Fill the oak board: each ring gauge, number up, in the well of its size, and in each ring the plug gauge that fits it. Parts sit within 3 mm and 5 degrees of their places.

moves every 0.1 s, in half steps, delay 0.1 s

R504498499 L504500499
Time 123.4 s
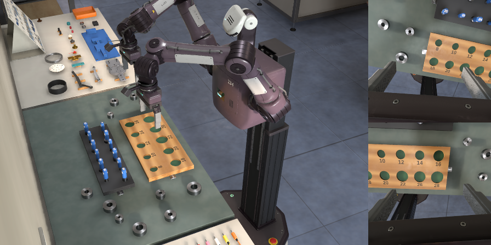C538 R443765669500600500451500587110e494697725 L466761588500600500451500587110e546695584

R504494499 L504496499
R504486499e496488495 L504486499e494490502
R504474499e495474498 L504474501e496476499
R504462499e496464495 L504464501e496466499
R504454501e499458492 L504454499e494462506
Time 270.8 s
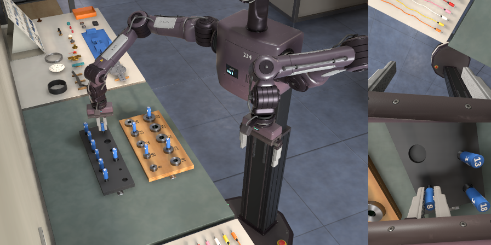C538 R406830659500600500401500484014e454722701 L553739512500600500430500572110e623667539

R504478501
R506456498
R511436490
R524430479
R546452456
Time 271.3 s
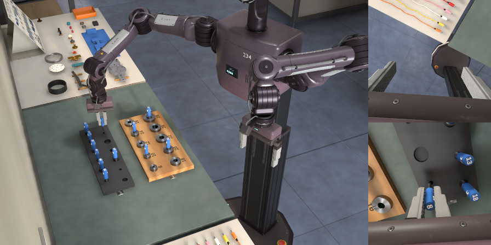C538 R407820658500600499401500484014e455720705 L553739512500600500430500572110e623667539

R567480436
R573494425e487496475
R575498425e482492466
R576498427e482496462
R575498429500500500500e482504455
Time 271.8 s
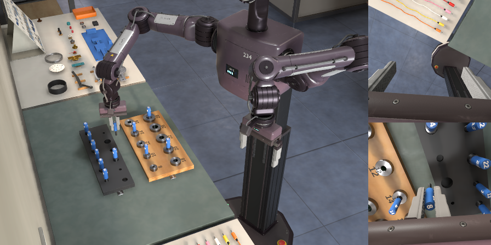C538 R425816639500600500401500484014e454717702 L553739512500600500430500572110e623667539

R575498429
R574498427
R576498427
R574498427
R573498430
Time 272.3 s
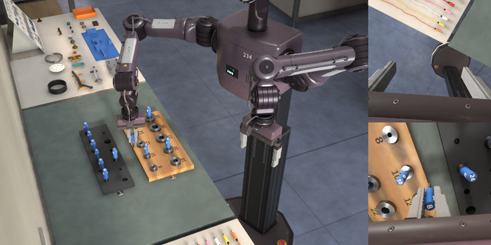C538 R446816619500600500401500484014e449719689 L554739512500600500430500572110e623667539

R573498430e492506422
R565500437e496500421
R554500449
R541502465
R526504478
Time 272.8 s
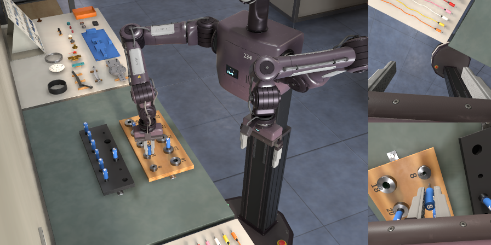C538 R463816601500600500401500484014e448720669 L554739511500600500430500572110e623667539

R511502490
hold
R501500504
hold
hold
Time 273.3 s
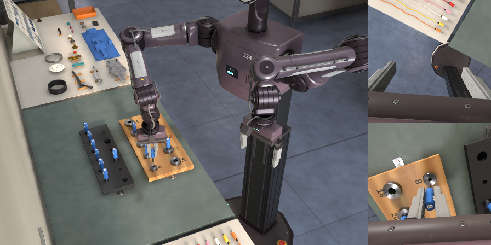C538 R465817599500600500401500484014e448721665 L554739512500600500430500572110e624667539

R501498502
R499498503
hold
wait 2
R501514502
R503526501
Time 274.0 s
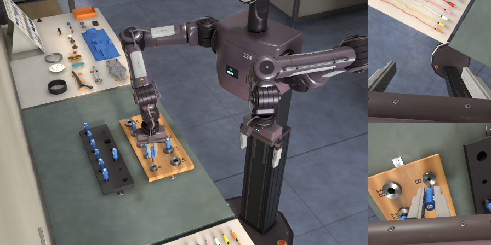C538 R465817599500600500401500484014e448721666 L554739512500600500430500572110e623667539

R503528501
R501524502
R501520504
R501516502
hold
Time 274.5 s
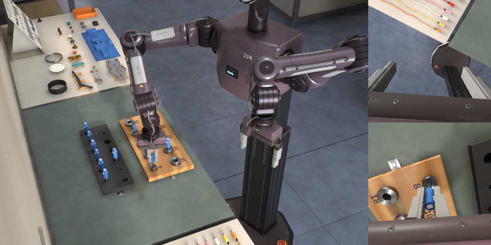C538 R465824599500600500401500484014e448725664 L554739511500600500430500572110e623667539

hold
hold
R501508502
R501518502
R501516502
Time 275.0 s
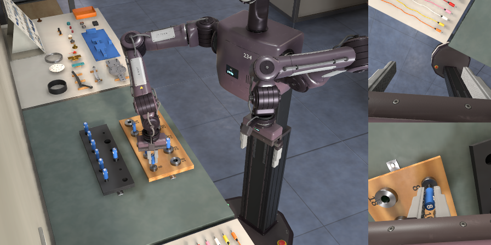C538 R465826599500600500401500484014e449726664 L554739512500600500430500572110e623667539

R499510503500500500522
R501506502
hold
hold
hold
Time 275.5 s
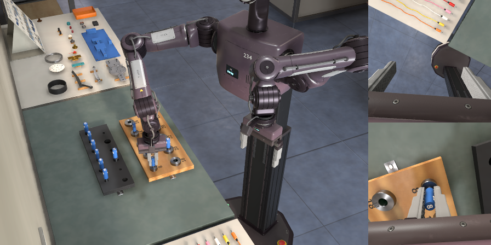C538 R465829599500600500401500484014e449727663 L554739512500600500430500572110e623667539

hold
hold
R501498504
hold
hold
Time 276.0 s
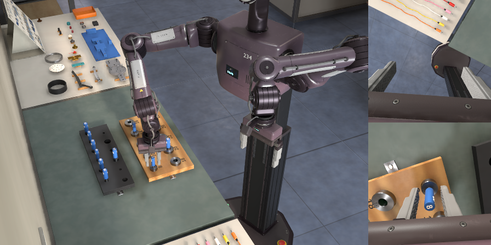C538 R465829599500600500401500484036e449727663 L554739511500600500430500572110e623667539

hold
R501480502
R498460501500500500503
R489442498
R472436493e497468503
R443456484e499474492
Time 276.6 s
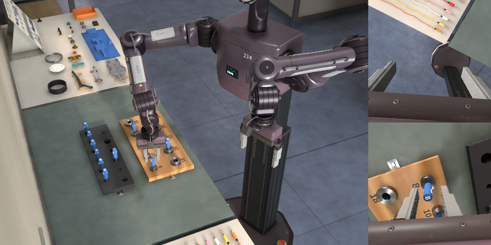C538 R464821598500600500401500484039e448724665 L554739511500600500430500572110e623667539

R419484475e502486480
R409498470e504496469
R406498467e507496459
R409498470e508496455 Le495498498
R412498472
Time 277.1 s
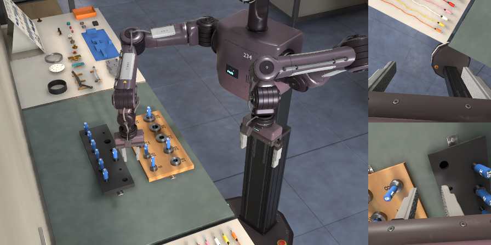C538 R442815591501600501401501484039e449720660 L553739511500600500430500572110e624667539

R417496474
R426496477
R446500485
R465500491
R483498495
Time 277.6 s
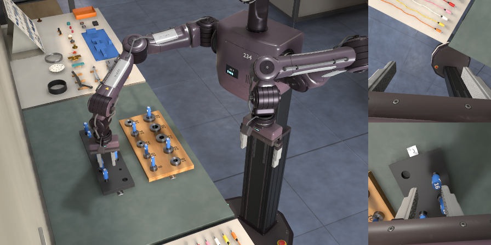C538 R420815584501600500401501484039e452720646 L554739511500600500430500572110e624667539

hold
hold
hold
hold
hold
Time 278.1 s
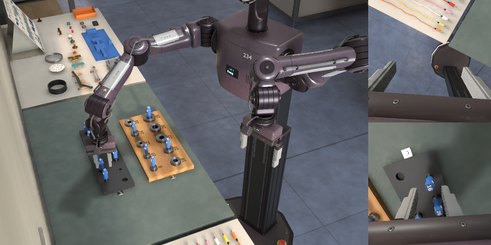C538 R418815583500600500401500484039e453721644 L554739512500600500430500572110e624667539

R501500504
R504500505
R504500505
hold
hold
R501528504500500500497
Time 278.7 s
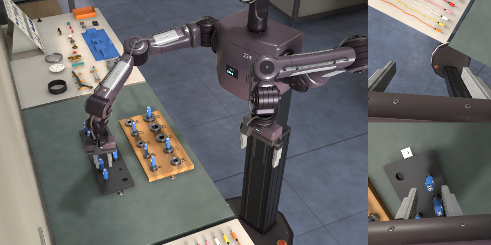C538 R418815583500600500401500484039e453721644 L554739512500600500430500572110e624667539

R501556504
R503560503
R501548502
R501532504498500501492
R503516503
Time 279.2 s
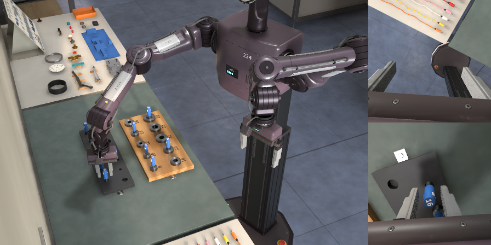C538 R418829583500600501401500484029e456728640 L554739511500600500430500572110e624667539

R504506505
hold
hold
R503498501500500500472
hold
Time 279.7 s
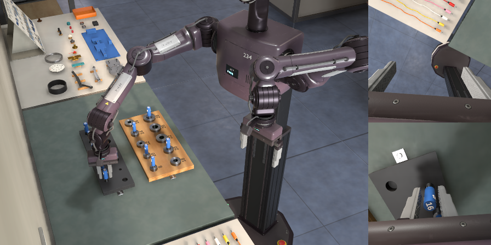C538 R418830583500600500401500484021e456730640 L554739512500600500430500572110e624667539

hold
hold
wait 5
R504498505
hold
hold
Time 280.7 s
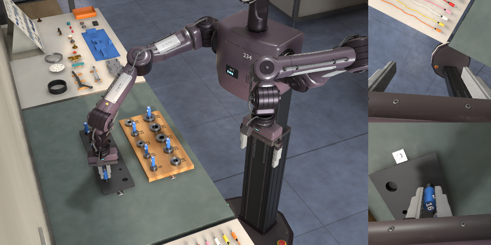C538 R418830583500600500401500484017e456730640 L554739511500600500430500572110e624667539

hold
R501476504
R502452506
R504428511
R506414523e480450533
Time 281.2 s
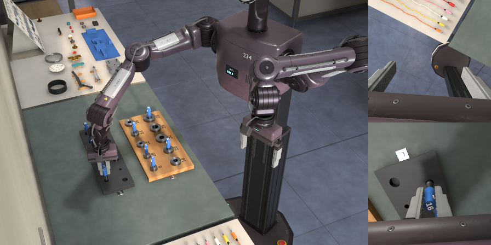C538 R418823583500600500401500484017e455727642 L554739511500600500430500572110e624667539

R511426555e474452566
R517452585e474460590
R519476602e483468597 Le490498497
R519492608e490480599
R518498606
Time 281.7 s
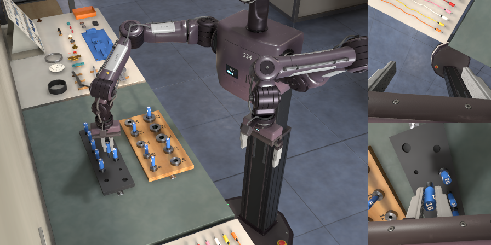C538 R422809603500600500401500484017e448714665 L554739512500600500430500572110e624667539

R519500603
R522500605
R522498605
R520498605
R519498603
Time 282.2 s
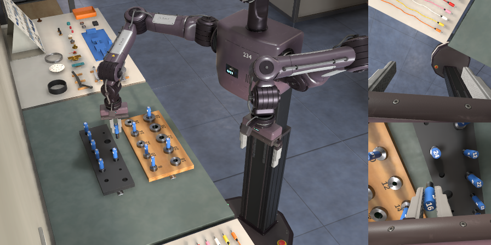C538 R427809632500600500401500484017e451714694 L554739512500600500430500572110e624667539

R519498603
R519500603
R521502603
R521504601
R518512589
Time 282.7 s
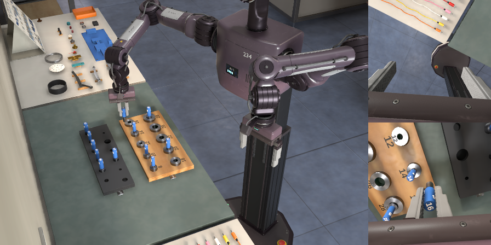C538 R432810661500600500401500484017e465717720 L553739512500600500430500572110e623667539

R515522573e544512540
R510528545e524510521
R505526520
R502514506
R503502501
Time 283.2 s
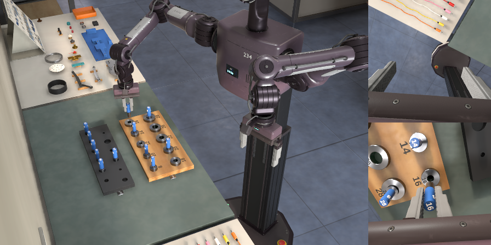C538 R434816675500600500401500484017e475719730 L553739512500600500430500572110e623667539

hold
hold
hold
hold
R501498497
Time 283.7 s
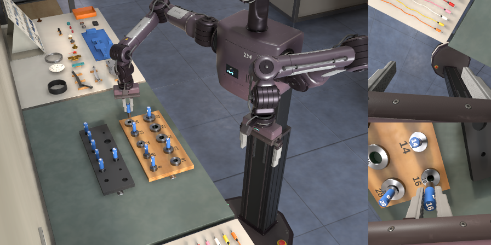C538 R434816675500600500401500484017e475719730 L554739512500600500430500572110e623667539

hold
R503498497
R504498499
hold
hold
R503512501
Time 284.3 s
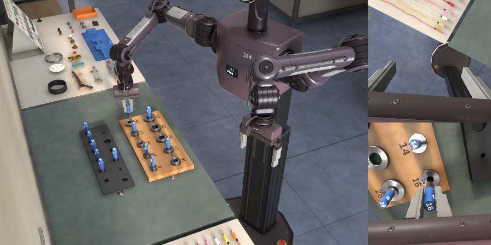C538 R434816675500600500401500484017e474719730 L553739512500600500430500572110e623667539

R500526500
R499526498
R502522499
R504520501
R502514499
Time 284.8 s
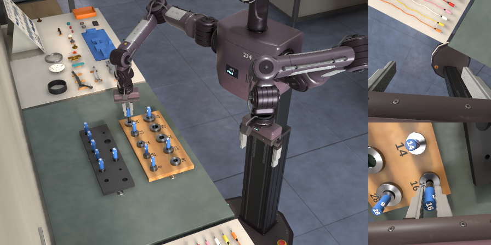C538 R434823675501600500401501484017e472719728 L553739512500600500430500572110e623667539

R502506499
hold
hold
R503506501
R503516501
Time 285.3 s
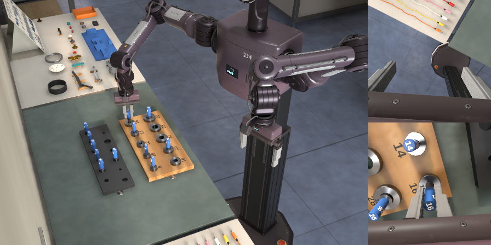C538 R434825674500600500401500484017e471719727 L553739512500600500430500572110e623667539

R503516501
R503510501500500500519
hold
hold
hold
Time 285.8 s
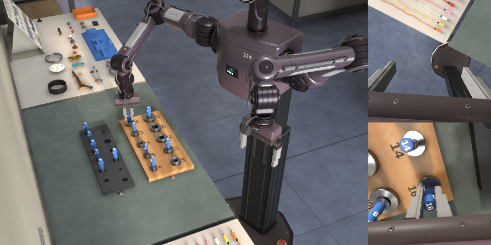C538 R434828675501600500401501484017e470719726 L553739512500600500430500572110e623667539

R502500499
hold
hold
hold
R503478501
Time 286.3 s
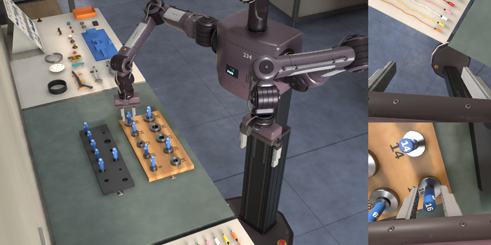C538 R434829674501600500401501484036e470719726 L553739512500600500430500572110e623667539

R503458501501500502503
R490442495
R473436488
R446456479
R420482471
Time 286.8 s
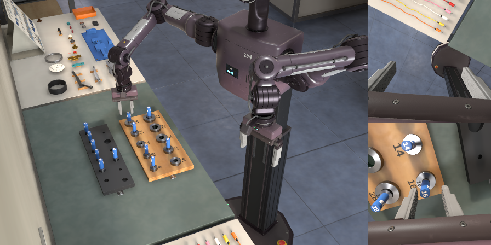C538 R431817674500600500401500484039e472719728 L554739512500600500430500572110e623667539

R408496467
R408498467e443490427
R410498468e446488419
R413496469e452492413
R421496473
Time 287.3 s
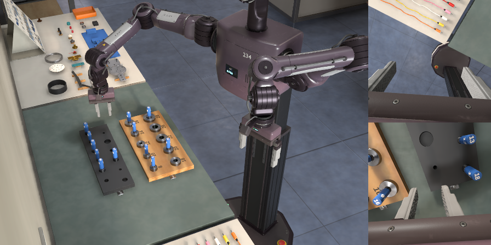C538 R406815665501600500401501484039e457716709 L553739512500600500430500572110e623667539

R429496474
R447498481
R466498487
R485496495
R498496501
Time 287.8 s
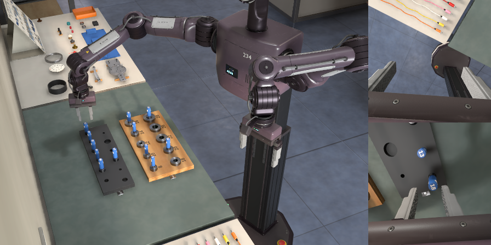C538 R388815658500600500401500484039e450717690 L553739512500600500430500572110e624667539

hold
hold
R504530501500500500497
R502558499
R502560499
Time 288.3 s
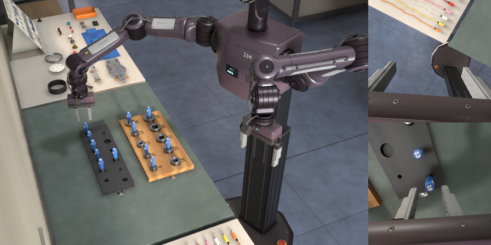C538 R387818658500600500401500484039e449719688 L554739512500600500430500572110e624667539

R502548499498500501491
R504532501
R505516502501500502500
R504504501
hold
